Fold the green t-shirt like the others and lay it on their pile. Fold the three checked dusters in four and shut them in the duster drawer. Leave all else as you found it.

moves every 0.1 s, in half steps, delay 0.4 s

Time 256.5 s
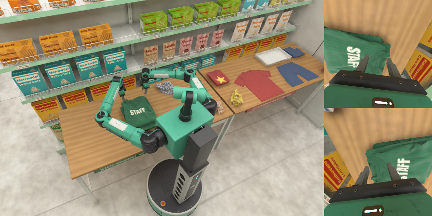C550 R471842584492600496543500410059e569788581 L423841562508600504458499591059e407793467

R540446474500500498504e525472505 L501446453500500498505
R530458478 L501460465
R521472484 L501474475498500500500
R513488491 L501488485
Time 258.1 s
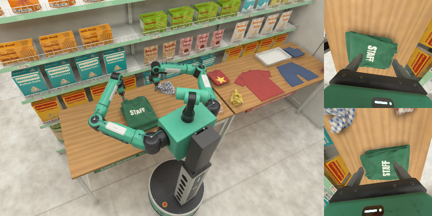C550 R494816571493600496542499409090e591776580 L430816542508600503459500591090e405783452

B440469484
B438469483
B438469483
B440470483
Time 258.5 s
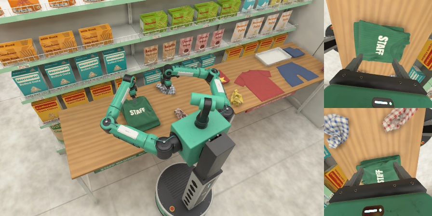C550 R516816564492600496539500408090e616776568 L451815537508600503462500592090e425783446

B444471484
B448473486
B453476488
B460480489
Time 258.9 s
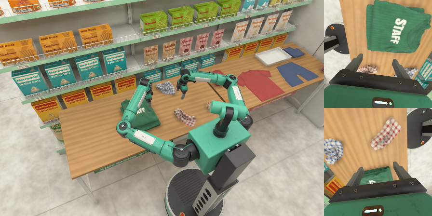C550 R552816550492600497534500406090e648777550 L486815526508600503467500594090e452783439

B468484491
B476488493
B485492496
B494496498
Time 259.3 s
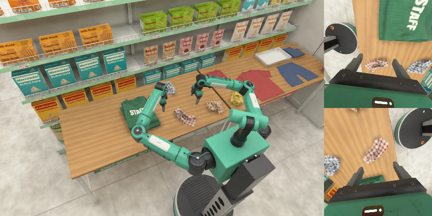C550 R580816537492600497530500404090e675777534 L512815517508600502471500596090e475783431

hold
hold
hold
hold
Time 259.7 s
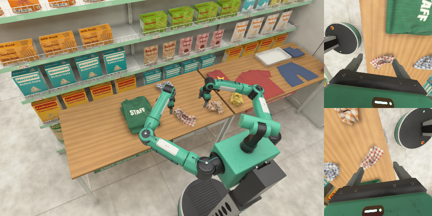C550 R593816531492600497528500404090e688777525 L525815512508600502473500596090e486783427

hold
hold
hold
hold
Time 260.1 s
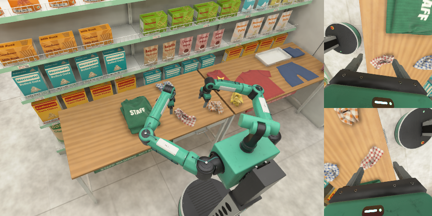C550 R592816531492600497527499404090e689777525 L524816512508600502473500596090e486783427

hold
R506508478504498499503
R510522459510498498495
R513536442516498497500
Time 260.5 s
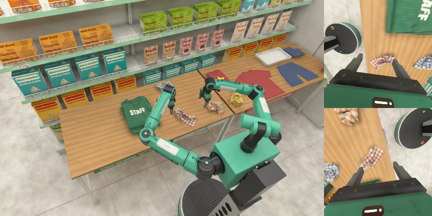C550 R593816531492600497527500404090e689777525 L525815512508600502473500596090e486783426

R515546432520496496488
R516554427522494496500
R516556429522494496496
R517560431522494496500
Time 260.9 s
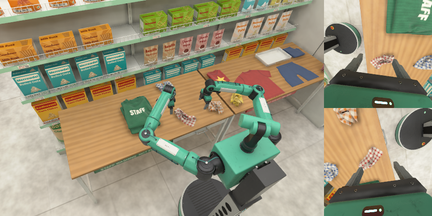C550 R593819527493600501528503404093e690777525 L525815512508600502473500596090e486783426

R518562437524494495495e476516501
R517564444525494493500
R516568448525494493496
R515574452525494495500
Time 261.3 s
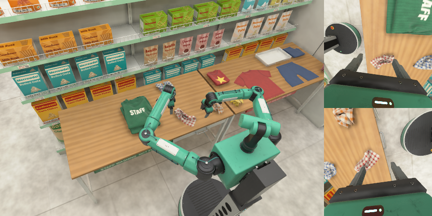C550 R597830512495599516532517407077e689781525 L525815512508600502473500596090e486783426

R514578458525494495495
R510582467527494495500
R507586476529494494494
R506588489529494494500
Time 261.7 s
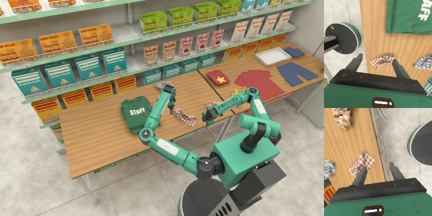C550 R600844500498594534537532413068e682786525 L525815512508600502473500596090e486783427

R506588499530496496495e453548481
R507588505528498498500e457548478
R507586507529498500496
R505578507527498501500
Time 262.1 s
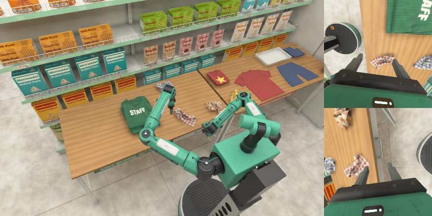C550 R602860494500587550542546421057e670796523 L525815512508600502473500596090e486783427

R502566510522500500500
R502550510516500499500
R502534508510500500500
R501516504
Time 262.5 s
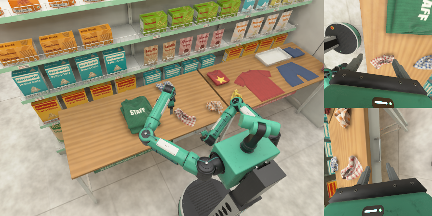C550 R603879494501574568545560434048e661808518 L525815512508600502473500596090e486783427

R502504500502500502503
hold
R502498498500500500495
hold
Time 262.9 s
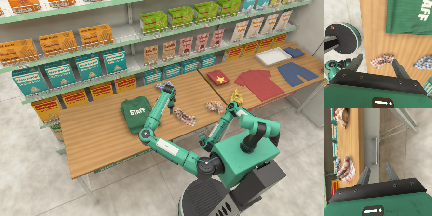C550 R603893496501562578545569444048e656816514 L524815512508600502473500596090e486783427

hold
R502498500
hold
hold
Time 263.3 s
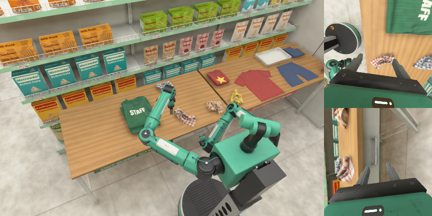C550 R603894496500561579545571445047e656816514 L524815512508600502473500596090e486783427

R509500504501498504500e509488506
R519500513500494510496e523484514
R524502518502492518500
R527506521502492522497
R525506524500490522500e564498514
R519508525500490522497e577508509
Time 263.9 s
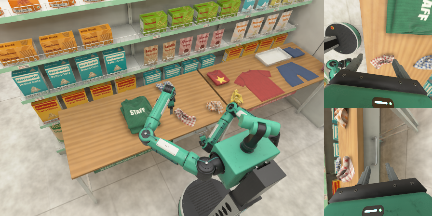C550 R603894497499561579545571446046e657816514 L524815512508600502473500596090e486782427

R515510525502490522500e580518502
R509512525502490522497e575520497
R505514524502490522500e572520494
R499514525502490522500e565520489
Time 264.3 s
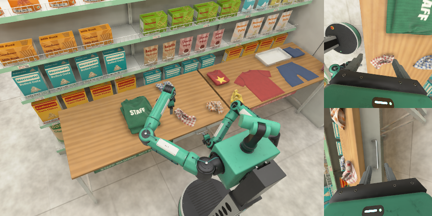C550 R608895502486559579537577449039e667814518 L525815512508600502473500596090e486783427

R493518528501492516500e553524487
R486522533502494510500e536524489
R485522536e515516493
R486520531500500502500e497504496
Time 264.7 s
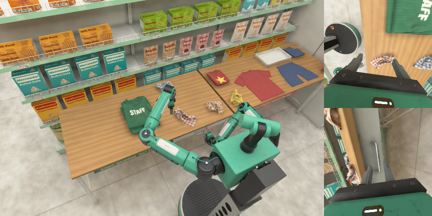C550 R610898507471555578528583452033e683818517 L525815512508600502473500596090e486783427

R488514523
R493508516
R497504507
hold
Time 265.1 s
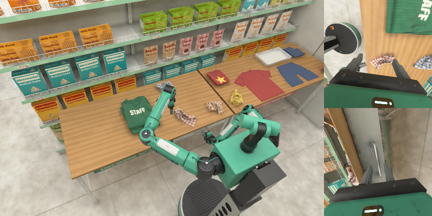C550 R608902513463551578523586454033e691823515 L525815512508600502473500596090e486783427

hold
hold
R502498500500500500467
hold
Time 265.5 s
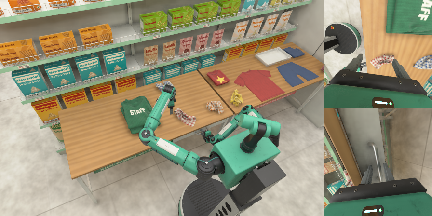C550 R606905519463551578522586454033e690823514 L525815512508600502473500596090e486783427

hold
hold
R498492502
hold
hold
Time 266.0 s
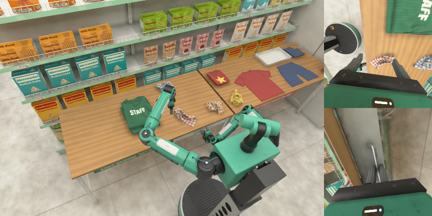C550 R606906518463552577523586454010e690823514 L525816512508600502473500596090e486783426

hold
R500492498
R504492489
R511492475
R517492462
R520492455
R520492455
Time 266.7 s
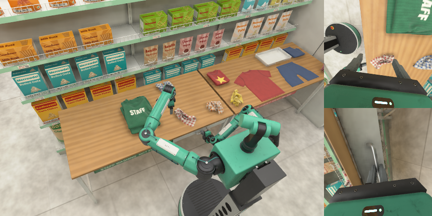C550 R606906518463552577523586454010e690823514 L525815512508600502473500596090e486782426

R520492455
R520492457
R520494455
R520494455
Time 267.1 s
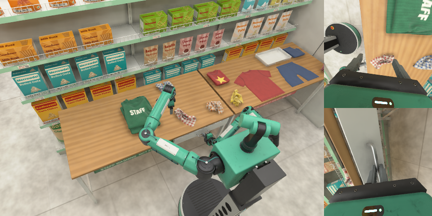C550 R610906511463552577523586454010e692826513 L525815512508600502473500596090e486782426

R520494455
R520494455
R520494455
R520494455
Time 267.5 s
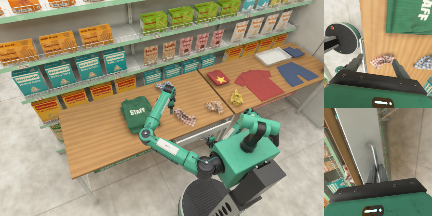C550 R614906502463551578523586454010e694829511 L525815512508600502473500596090e486782426

R520494455
R520494455
R522494455
R522494455
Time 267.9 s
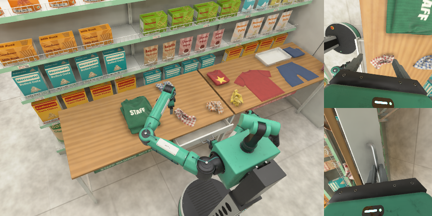C550 R617906495463551578522586454010e695833508 L525815512508600502473500596090e486782426

R520494455
R520494455
R520494455
R520496455
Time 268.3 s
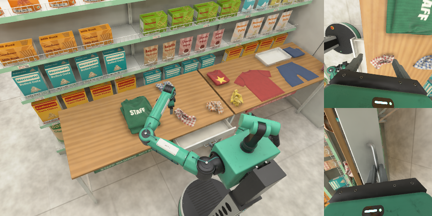C550 R621906486463551578522586454010e697837505 L525815512508600502473500596090e486782426

R520496455
R522496455
R520496457
R517496462
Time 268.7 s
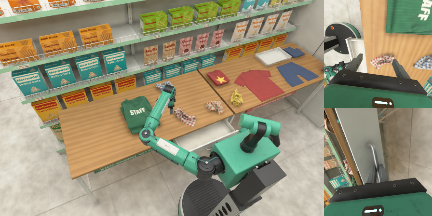C550 R626906477463551578522586454010e698842501 L525815512508600502473500596090e486782426

R514496469
R511496475
R507496484
hold
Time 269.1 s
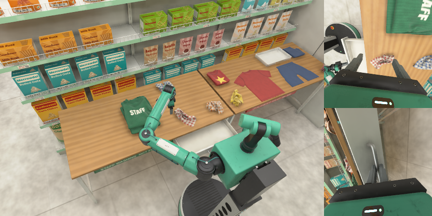C550 R629906469463551578522586454010e699846497 L525815512508600502473500596090e486782427

hold
R503494493500500500514
R505494493500500500524e515504495
R505496493e522506489
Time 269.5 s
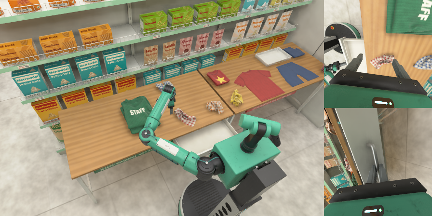C550 R631906465463551578522586454010e699848494 L525815512508600502473500596090e486783427

R503498495e520506490
hold
hold
hold
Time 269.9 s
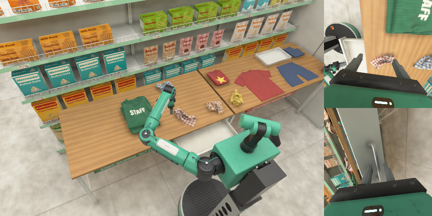C550 R632906464463551578523586454034e701849494 L525815512508600502473500596090e486783427

R510488480e520508486 L510506498500500500503
R515472464498500500504e537516470 L518514500500500500494
R502448467487500496500e549512468 L527522501500500502500
R480428484478500490504e549506472 L533528504500500502489
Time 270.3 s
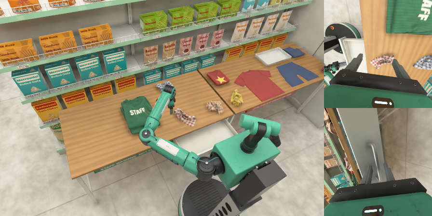C550 R632905463463551578522586454034e703850492 L525815512508600502473500596090e486783427

R470430504471500487500e540502478 L536534505500500502500
R466442523469502490500e518494498 L536536507500500502496
R461460549472504493500 L538534505
R459474571476504495504 L538532505500500502497
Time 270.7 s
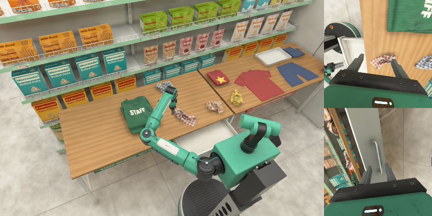C550 R633900458464555576523584450038e710852487 L528818512508600502473500596084e487784428

R458480586478504494500 L535532503
R461478589479504498500e496452550 L535530503500500502496
R471470587481502506500e517442545 L535532503
R482462585484500513504e542436536 L535534503500500502497
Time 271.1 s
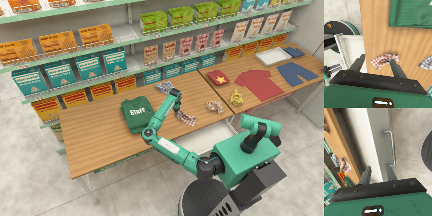C550 R626887463470573562529569433042e714851486 L536826514506600502473500596077e490788431

R494456581485498517500e556430527 L535532503
R500450580485498517500 L535530503500500502496
R502446579485498517500 L538532505
R504444579485498517503 L537532503502500500496
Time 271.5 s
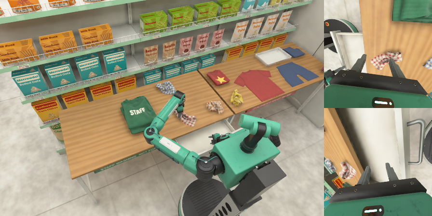C550 R617883482472582550527557422046e715841496 L543834515505600502473499596070e493791435

R502440573484500522500 L537532503502500502500
R500438563480502524500 L539534502500500502496
R497440556481502526500 L541536502
R494442550481502528500 L537534503500500502497
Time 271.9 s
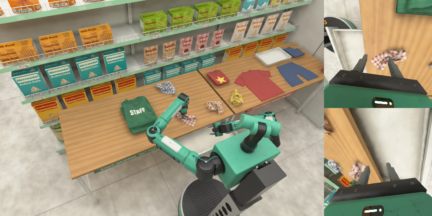C550 R617871502460583539521550416053e727826501 L552842517504600502473499596059e497795438

R493440546479502529500 L535532503
R493436544479502529504 L533532504500500502496
R495434544479502529500 L535532503
R496434540479502529500 L535532503502500502496
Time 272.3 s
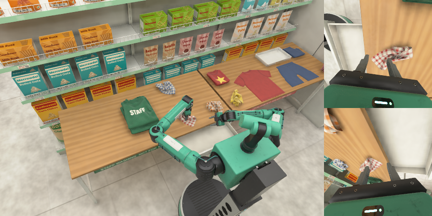C550 R617860515448580530513542410053e738813501 L559849517503600502473498596055e501799442

R495434536481504528500 L535532503
R496434533481504528500 L533534502500500502496
R497432527480502531500 L535534503
R498432523479502529503e511486496 L535532503
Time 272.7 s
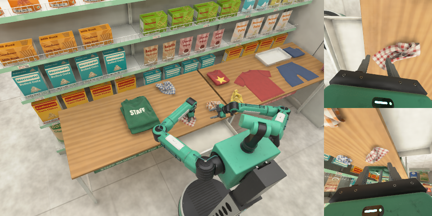C550 R615845526430570517503527404057e744806499 L568857519501600502473498596044e506803446

R497438517483502526500e507490496 L533528502
R496442511486502523500 L527524501500500502496
R497456505487502517500 L518518500
R498468500492502512500 L512512500
